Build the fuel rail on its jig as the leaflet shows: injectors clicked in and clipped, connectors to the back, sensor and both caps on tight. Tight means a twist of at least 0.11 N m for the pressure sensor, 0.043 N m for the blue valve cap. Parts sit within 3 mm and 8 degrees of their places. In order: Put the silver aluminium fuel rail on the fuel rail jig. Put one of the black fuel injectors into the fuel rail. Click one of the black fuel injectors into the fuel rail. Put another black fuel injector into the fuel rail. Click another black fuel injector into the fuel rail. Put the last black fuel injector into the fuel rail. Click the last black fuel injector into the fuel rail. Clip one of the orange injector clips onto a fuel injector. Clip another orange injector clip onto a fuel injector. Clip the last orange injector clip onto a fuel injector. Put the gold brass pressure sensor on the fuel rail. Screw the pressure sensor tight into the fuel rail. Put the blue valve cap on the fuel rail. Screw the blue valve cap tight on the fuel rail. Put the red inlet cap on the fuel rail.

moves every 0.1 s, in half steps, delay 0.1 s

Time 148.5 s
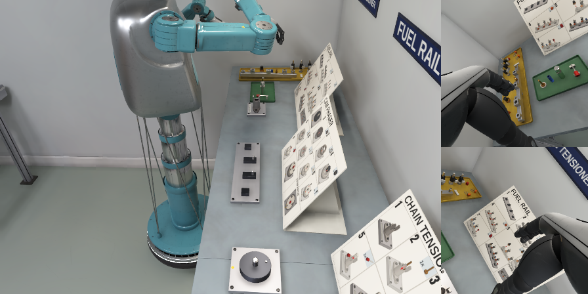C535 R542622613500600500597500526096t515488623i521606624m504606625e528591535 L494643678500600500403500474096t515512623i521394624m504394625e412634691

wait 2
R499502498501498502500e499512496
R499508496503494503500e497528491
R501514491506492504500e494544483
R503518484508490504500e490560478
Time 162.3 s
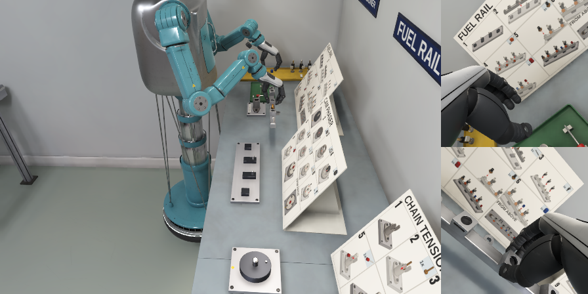C535 R545673576499600500600501491018t515529624i521562626m503563625e468649534 L552669653500600500400500509036t515479624i521428625m504428625e479651700

hold
hold
hold
hold
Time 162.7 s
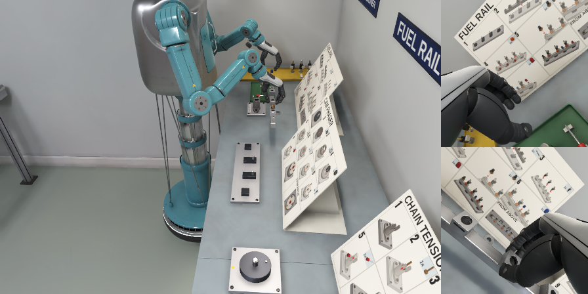C535 R545673576499600500600501491018t515529624i521562626m503563625e468649534 L552669653500600500400500509036t515479624i521428625m504428625e478651700

R504498456
R508498410
R509498382t502529488i499480492m501490496
R509498382
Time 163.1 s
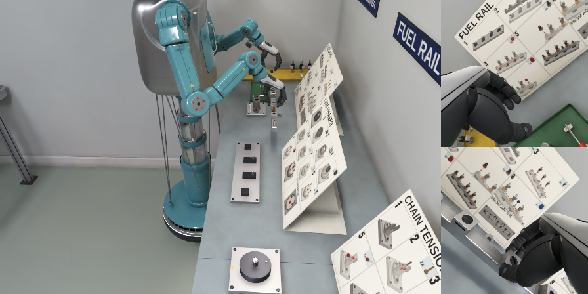C535 R547673564499600500600501491018t515529624i521562626m503563625e465646524 L552669653500600500400500509036t515479624i521428625m504428625e478651700

R506496385
R499496390
R481496394
R461498401
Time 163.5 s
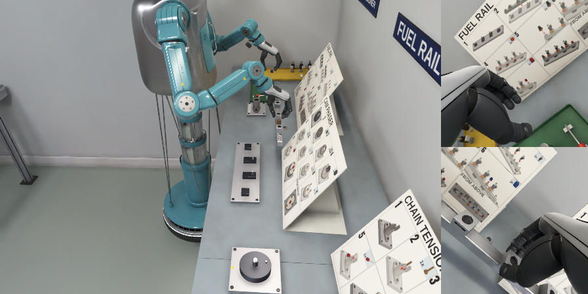C535 R548673544499600501600501491018t515530624i520562626m504563625e459640514 L552669653500600500400500509036t515479624i521428625m504428625e478651700

R438498409
R426498416
R421502420497500499500
R419506423
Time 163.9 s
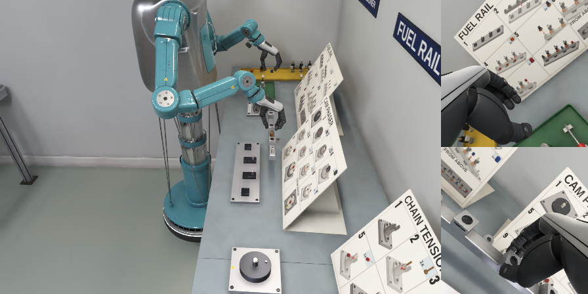C535 R534673522500600500600500491018t515530624i520562626m504563625e438626500 L552669653500600500400500509036t515479624i521428625m504428625e478651700

R423516426
R428528428
R438542439
R452550454
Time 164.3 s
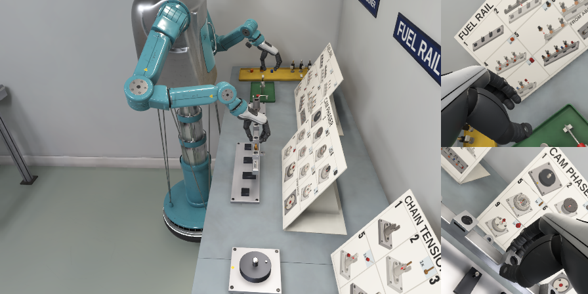C535 R520676508500600500600500491018t515530624i520562626m504563625e425618499 L552669653500600500400500509036t515479624i521428625m504428625e478651700

R471544472
R487532488
R497516497
R499504498
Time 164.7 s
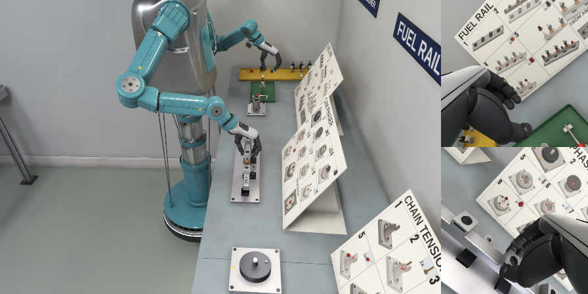C535 R513686501500600500600500491018t515530624i520562626m504563625e420617501 L552669653500600500400500509036t515479624i521428625m504428625e478651700

hold
hold
hold
R499492509501502497500
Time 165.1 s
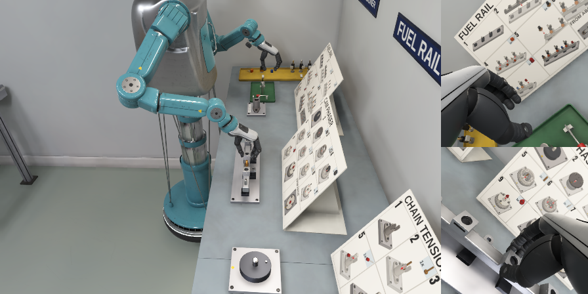C535 R513687501500600500600500491018t515530624i520562626m504563625e420617501 L552669653500600500400500509036t515479624i521428625m504428625e479651700

R497488516
R496490514
hold
hold
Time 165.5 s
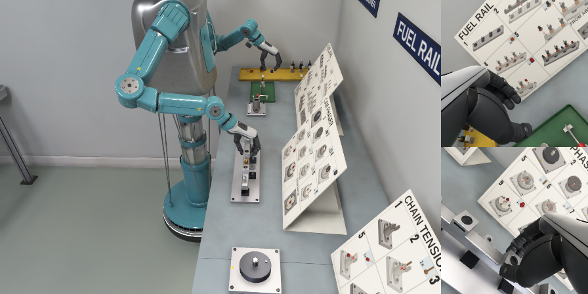C535 R513685503501600500600499490018t515530624i520562626m504563625e419618502 L552669653500600500400500509036t515479624i521428625m504428625e479651700

hold
R500504500
R500510500497500499500
R500514500
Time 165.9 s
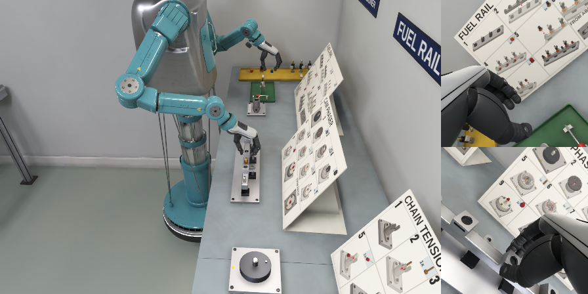C535 R513686503501600500600499490018t515530624i520562626m504563625e419618502 L552669653500600500400500509036t515479624i521428625m504428625e479651700

R500514500
R500512500
R500510500
R498506501498500501500
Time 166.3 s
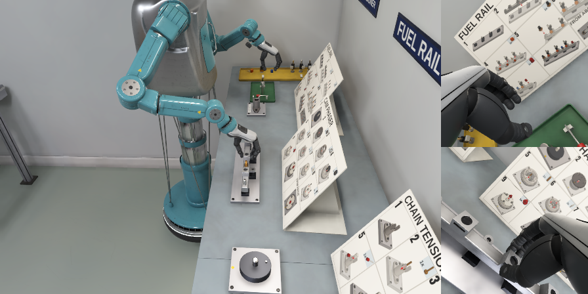C535 R513689503502600499600498490018t515530624i520562626m504563625e419620503 L552669653500600500400500509036t515479624i521428625m504428625e478651700

hold
hold
hold
R500506500
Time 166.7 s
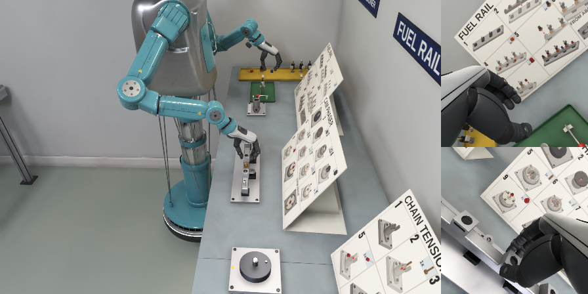C535 R513690503501600498600499490018t515530624i520562626m504563625e419621504 L552669653500600500400500509036t515479624i521428625m504428625e478651700

R500514500
R500514500
R501508502
hold
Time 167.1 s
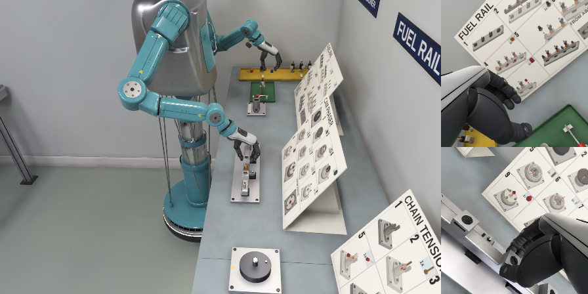C535 R513693503501600498600499490018t515530624i520562626m504563625e420622504 L552669653500600500400500509036t515479624i521428625m504428625e478651700

hold
R500502500
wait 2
Rt501515496i500490497m500494498
R500500500t500499500i500499500m500499500
Ri500501500m500501500
Rt500499500i500502500m500502500
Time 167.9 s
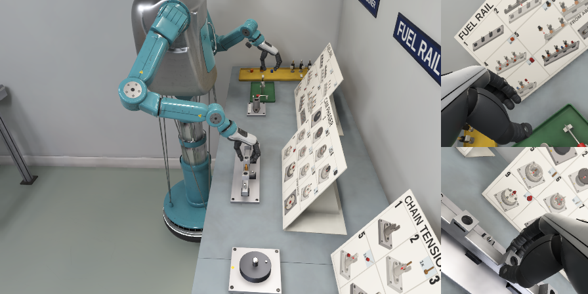C535 R513693503501600498600499490021t515527624i520563626m504564626e420622504 L552669653500600500400500509036t515479624i521428625m504428625e478651700

Rt500499500i500502500m500502500
Rt500498500i500503500m500503500
Rt500492500i500509500m500508500
Rt500490500i500511500m500511500
Ri501509500
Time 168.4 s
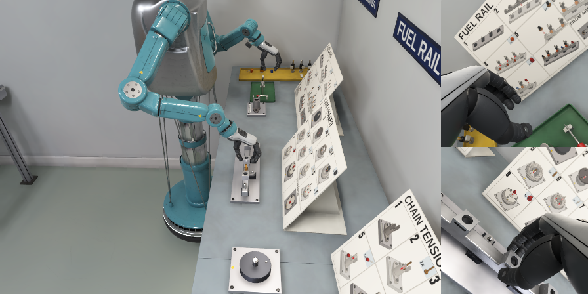C535 R513693503501600498600499490036t514521624i520572626m504572626e420622504 L552669653500600500400500509036t515479624i521428625m504428625e478651700

Rt501496500
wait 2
Lt500501501i500498501
Lt500508502i499490502m500508496
Lt500520502i497479502m501524477
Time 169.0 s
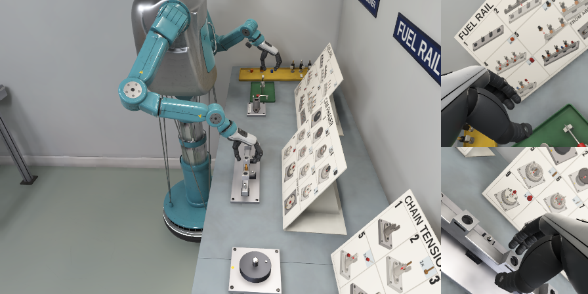C535 R513693503501600498600499490045t515517624i521577626m504577626e420622504 L552669653500600500400500509037t515479625i521426626m504428625e478651700

Lt500527499i495472498m501526462
Lt500525497i495478497m500519458
Li498485496m500508473
Li498494498m501502490
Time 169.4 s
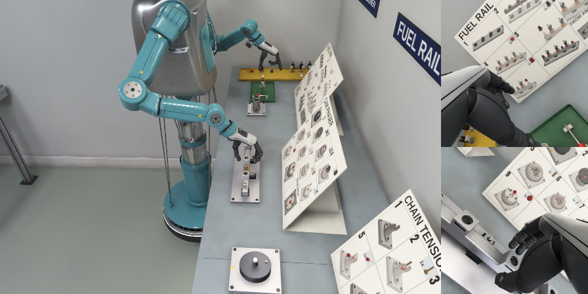C535 R513693503501600498600499490045t515517624i521577626m504577626e420622504 L552669653500600500400500509065t515507624i516397625m505456583e478651700

Lt500503499m501500495
Lm501499496
hold
R503484501t500503500i500498499m501499499 L510504516500492500500t500491501i499506501
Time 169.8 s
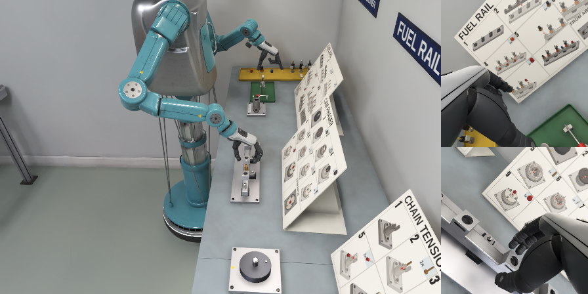C535 R513693503501600498600499490045t515517624i521577626m504577626e420622504 L552669653500600500400500509072t515512623i516394624m506456575e478651700

R503456503t500508499i500494499m501497499 L525512542500478500500t500485502i499511502
R513436512t500503500i500497500m500497500 L538518565500468500500t501484501i500511501
R530434523t500505500i500497500m500498500 L543520574500464500500t500493500i500512500
R544446542t501512498i500493499m500495499e535506485 L544516576500462500500t500495501i500507501m500500499
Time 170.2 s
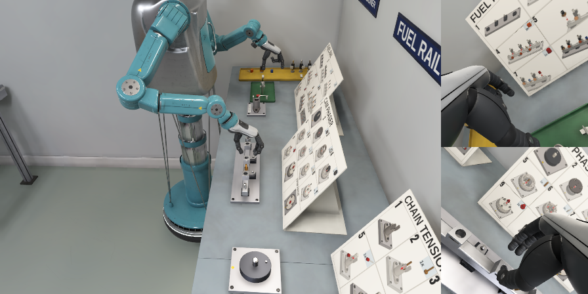C535 R515684505501600498600498490036t515522624i521572625m504574625e419620503 L557671663500600500400500492051t515497625i515406625m507456574e478651701

R556466561t500501500i500498500m500499500 L546514575500462500500t500498500i500501500m500501500
R558482579502500499500t500496500i500502500 L546512575502462499500t500497500i500502500
R552492594 L546510575502462499500t501487499i501513499m500500499
R542498602 L544508576502462499500t501476498i502525498m500500497
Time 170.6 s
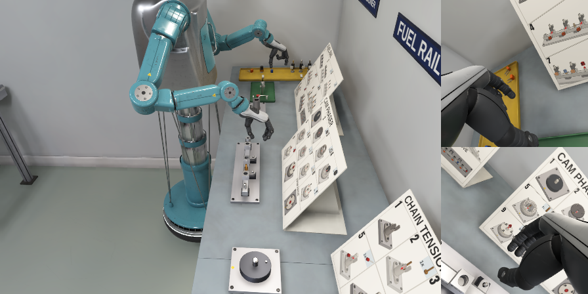C535 R527677521501600499600499490034t515523624i521572625m504572625e432628503 L568674680500600500407500462041t515492625i515414626m507457574e482650700

R539500605501500502500 L544506576500464500500t500500499i500501500m499500500
R538498607 L546506575500464500500t499510500i499490500m500500501
R538494607 L546508575501462497500m500500502
R536488606502498499500 L546510575501462497500e540482500
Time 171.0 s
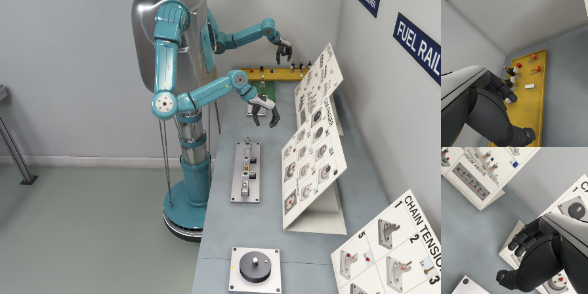C535 R535677543500600499599500490037t515521624i521573625m504573625e446641515 L577676696500600500421500439041t515491624i515415625m506457574e490648699

R534476602 L544510576502462499500
R533466592 L544508576500462500500i500499500
R529462581 L545512573500464500500
R521468560 L541512568502466499500
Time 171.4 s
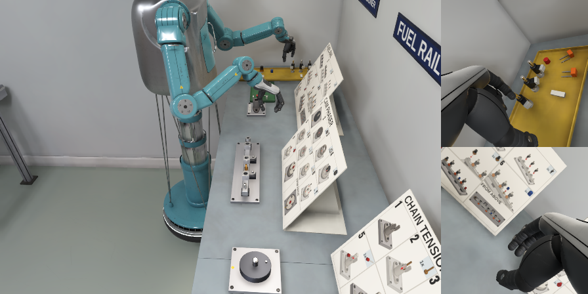C535 R542671563501600499600499491037t515521624i521573625m504573625e460648528 L587678712500600499440499420045t515494624i515413625m506457574e500643699

R513478538503500501500 L536510559502470499500
R507490519 L527508546502478499500
L516506528501486497500
L507502514
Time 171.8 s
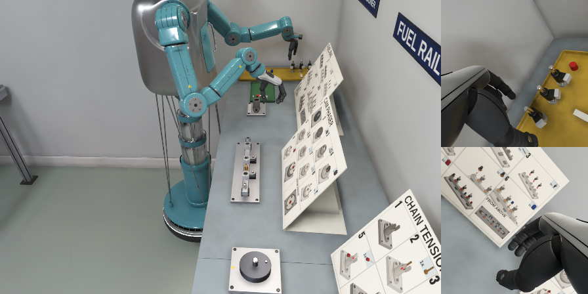C535 R544668568500600500600500491037t515521624i521573625m504573625e465649532 L592680722500600500455500411045t515494624i515413625m506457574e508638699

L504500505500498500500
hold
R500500500 L499500498
hold
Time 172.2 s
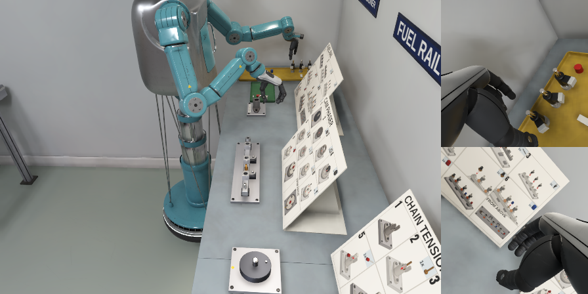C535 R543668568500600500600500491037t515521624i521573625m504573625e465649532 L593680723500600500456500410045t515494624i515413625m506457574e508637699

hold
L503514501t500498500i500503500
L504532501t500496500i500505500
L503544501t500496500i500505500
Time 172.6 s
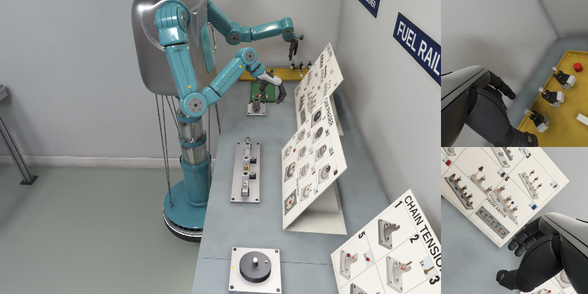C535 R543668568500600500600500491037t515521624i521573625m504573625e465649532 L593683723500600500456500410042t515493624i515415625m506457574e508637698

L503550501t500496500i500505500
L501550502t500496500i500505500
L500542500t500496500i500505500
L500530500t500496500i500505500
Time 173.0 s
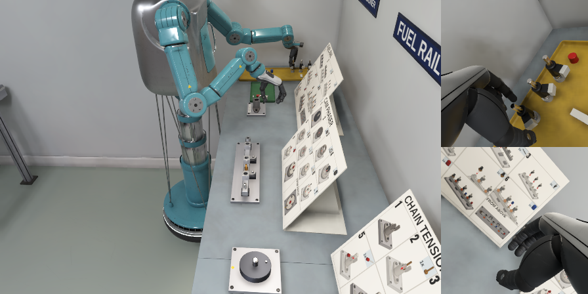C535 R543668568500600501600500491037t515521624i521573625m504573625e465649532 L593693723499600500456500410034t515488624i515421625m506457574e509637697

L500520500t500497500i500505500
Lt500496500i500505500
Lt500496500i500505500
L500500500t500496500i500505500
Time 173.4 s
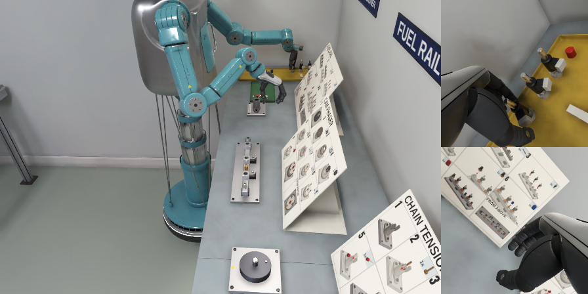C535 R543668568500600501600500491037t515521624i521573625m504573625e465649532 L593696723500600500456500410027t515484624i515427625m506457574e509637696

Lt500496500i500505500
Lt500496500i500505500
Lt500495500i500505500
Lt500497500i500503500
L500490500t501491498i501509497m500500498
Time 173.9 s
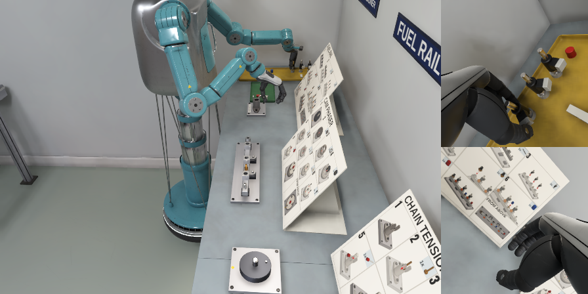C535 R543668568500600501600500491037t515521624i521573625m504573625e465649532 L593696723500600500456500410022t515480625i515431626m506457574e509637696

L500470500t501484496i502516495m500500497
L500448500502502499500t502482496i503518495m500500497
L499430496500506500500t502481496i503518495m500500497
L494426489500514500500m500500497
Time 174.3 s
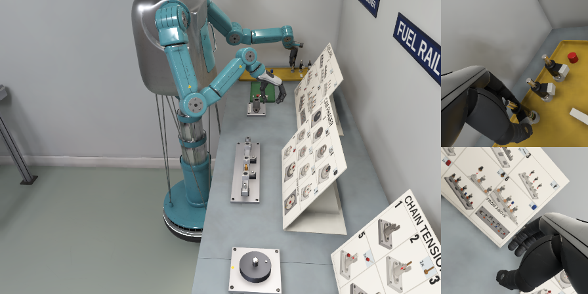C535 R543668568500600501600500491037t515521624i521573625m504573625e465649532 L593688723500600500455500411020t515479624i516432625m506456571e508638698

L488428477500522500500m500500497e476510523
L478442463498528501500m500500497
L472456451498534501500
L468470441498538501500m500500497
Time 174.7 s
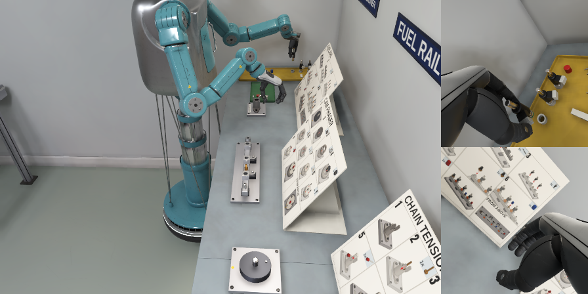C535 R543668568500600501600500491037t515521624i521573625m504573625e465649532 L590674717501600500441500420019t515479624i516432625m507456568e502641702

L465478438498540501500
L465484438499540503500m500500497
L465490438499538503500
L466496436498538501500
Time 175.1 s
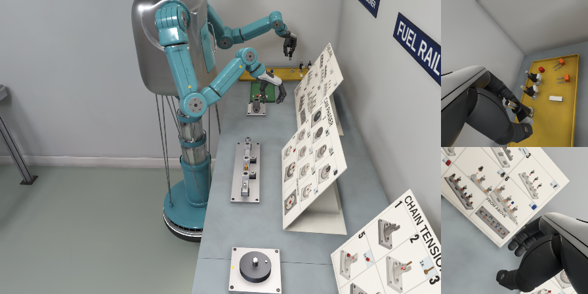C535 R543668568500600501600500491037t515521624i521573625m504573625e465649532 L583670704500600499420500440019t515479624i516432625m507456564e494645703

L465500436498538501500m500499499
L465500436498538501500
L465500436498538501500
L466500436498538501500
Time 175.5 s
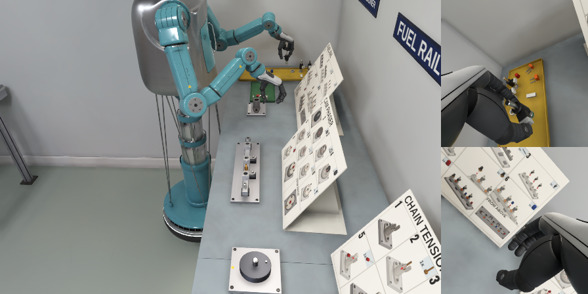C535 R543668568500600501600500491037t515521624i521573625m504573625e465649532 L576670691499600499407499464020t515479624i516432625m507456563e487647704

L466500434499538503500
L464500434499538503500
L465500436498538501500
L465502436498538501500
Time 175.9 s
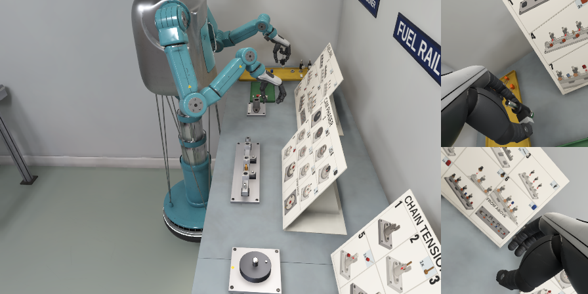C535 R543668568500600501600500491037t515521624i521573625m504573625e465649532 L568670677498600499400498490020t515479624i516432625m507455563e484648705

L465500436498538501500
L465500436499538503500
L465500436501540502500
L464500434501540502500
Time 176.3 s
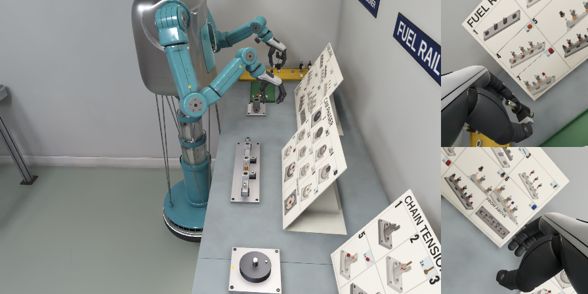C535 R543668568500600500600500491037t515521624i521573625m504573625e465649532 L561670664497600499402497518020t515479624i516432625m507455563e482649705

L464500434498538501500
L467500437498536501500
L472500444499532503500
L479500459499526503500
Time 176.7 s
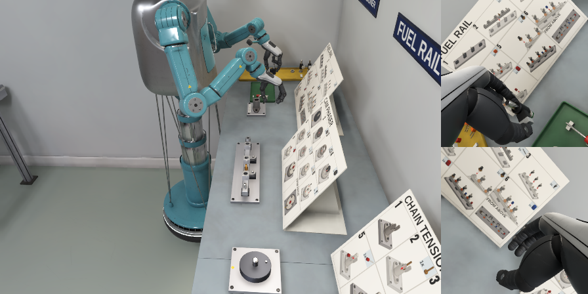C535 R543668568500600500600500491037t515521624i521573625m504573625e465649532 L554670650497600500410497544020t515479624i516432625m507455563e483649704

L487500475498516501500
L493500487500508500500
L496500495
hold
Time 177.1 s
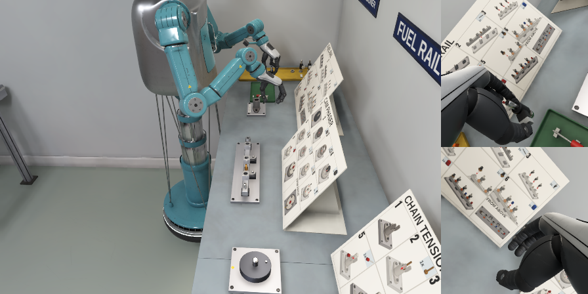C535 R543668568500600500600500491037t515521624i521573625m504573625e465649532 L551670645496600500415496553020t515479624i516432625m507455563e484649703

hold
B500500498
B501499492
B502497483
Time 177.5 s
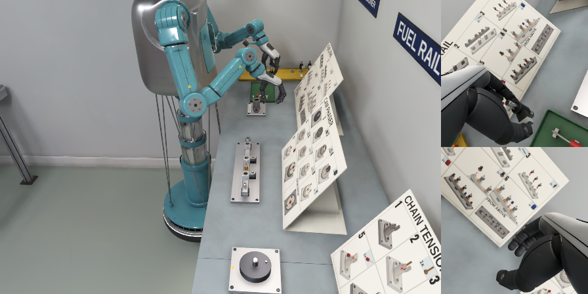C535 R543668567500600500599500490037t515521624i521573625m504573625e464649532 L551670644496600500416496554020t515479624i516432625m507455563e485649703

B503495473
B503494465
B504493457
L500498500 B505492449
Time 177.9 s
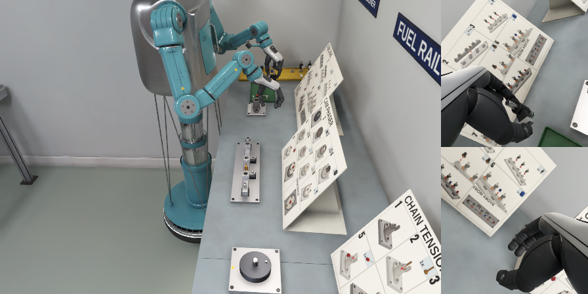C535 R538668555500600501598500480037t515521624i521573625m504573625e456649528 L555670631496600501422496562020t515479624i516432625m507455563e494649696

B506490442
Lt503482496 B506489436
R499500498 B506488431
B507488426
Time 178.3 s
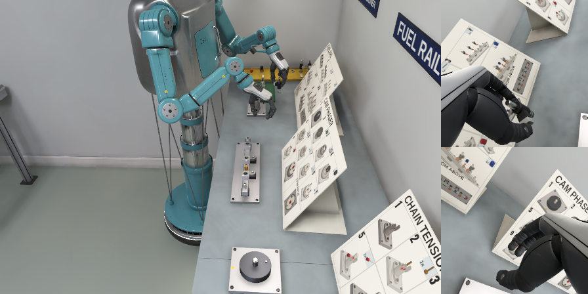C535 R526668534500600501592500461037t515521624i521573625m504573625e440649523 L557670605496600502435496576020t516479624i516432625m507455563e510649681

B507487423
B507487421
B507486420
B507486419
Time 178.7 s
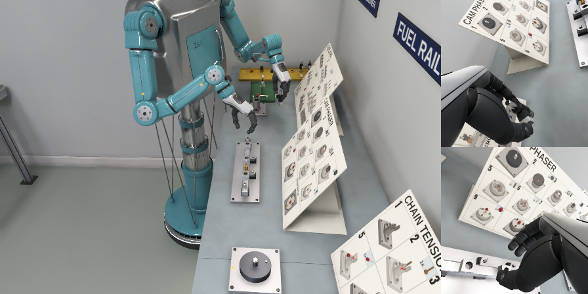C535 R508668514500600501582500443037t515521624i521573625m504573625e424649521 L553670577496600503453496588020t516479624i516432625m507455563e522649664

B507487420
L500500500498500501500 B507487422
B507488425
B507488429
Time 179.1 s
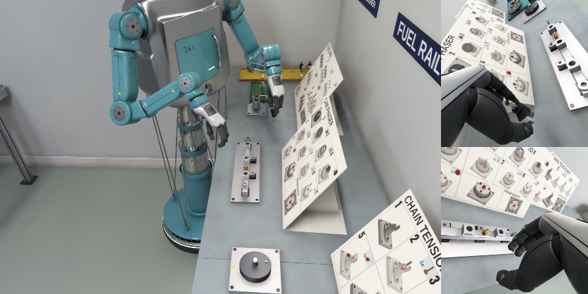C535 R480668495501600500564500423037t515521624i521573625m504573625e399649525 L540670544497600503478496597020t516479624i516432625m507455563e534649633

B507489434
B506490440
B505491447
B504492454
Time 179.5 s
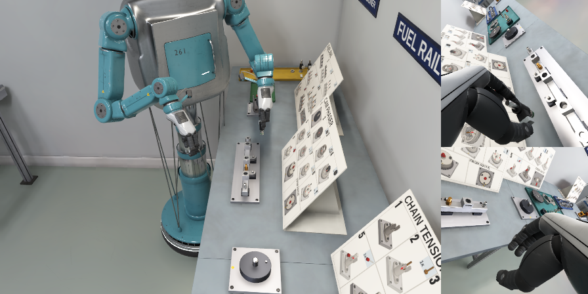C535 R458668486501600500548500412037t515521624i521573625m504573625e384649531 L526670523497600503497496600020t516479624i516432625m507455563e537649611

B503494462
B503495470
B502497479
B501498488
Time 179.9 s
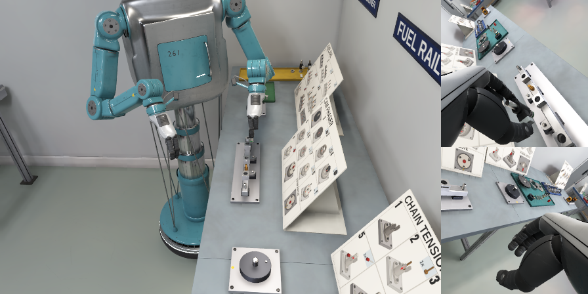C535 R446668484501600500539500408037t515521624i521573625m504573625e377649536 L518670514498600504506497600020t516479624i516432625m507455563e537649601

hold
hold
hold
hold
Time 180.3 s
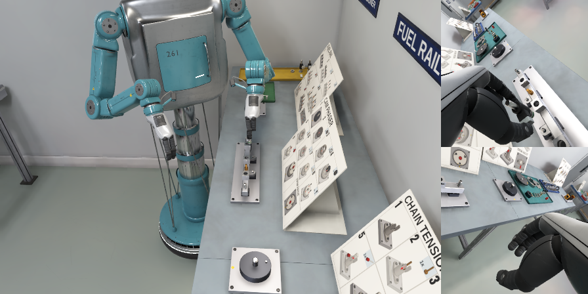C535 R446668484500600500539500408037t515521624i521573625m504573625e376649536 L517670513498600503507497600020t516479624i516432625m507455563e537649600

hold
L499500504500514500500
L499498509500530500500
L500498513500536500500
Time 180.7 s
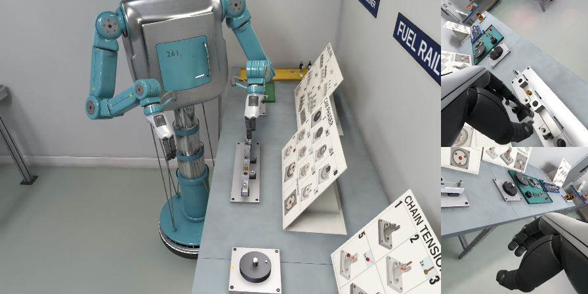C535 R445668484500600500539500408037t515521624i521573625m504573625e376649536 L517670514498600504517497599020t516479624i516432625m507455563e539648600

L500498513501538502500
L500500513503538501500
L500500511502538499500
L498500511500538500500
